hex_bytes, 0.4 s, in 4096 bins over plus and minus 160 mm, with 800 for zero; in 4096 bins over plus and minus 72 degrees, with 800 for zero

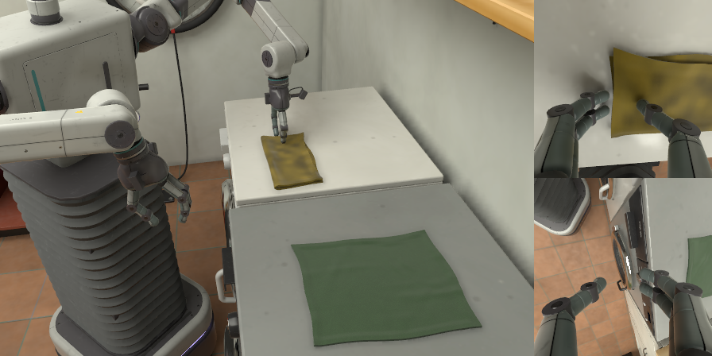R -228 575 721, 24 97 1, 97 -24 -1, 45, tips 0 -32 145, 12 31 147, -12 30 147. L 8 686 1228, 2 99 -12, 16 -12 -98, 37, tips 0 27 145, 12 -27 146, -12 -26 146. Camera 1559, -3 57 82, 100 5 0

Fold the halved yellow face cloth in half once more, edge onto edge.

8007FF800800800800A458008008008008008008008008007FF7FD82D800800800BA68007E081080082480A80080D80C
